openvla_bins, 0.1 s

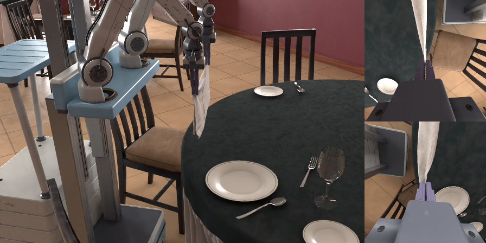R 51 -116 1575, 5 90 43, 98 3 -19, 2. L 119 -281 1908, 5 90 43, -98 -4 19, 2. Camera 839, -4 -90 -44

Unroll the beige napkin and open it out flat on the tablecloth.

133 135 130 128 128 128 0 133 135 131 128 128 128 0
